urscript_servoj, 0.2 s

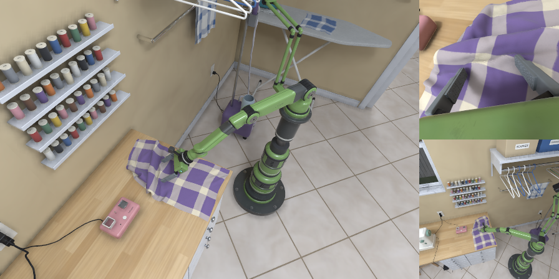R joints -9 89 33 -62 25 -116, 735 46 778, 72 -19 -67, -26 -97 0, 104. Camera 816 718 1866, -26 -56 -78, -94 35 6
servoj([-0.1596, 1.5607, 0.5712, -1.0784, 0.4348, -2.0238])
rq_move(1)

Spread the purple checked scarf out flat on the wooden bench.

servoj([-0.1557, 1.6238, 0.4855, -1.2045, 0.4353, -1.9080])
rq_move(0)
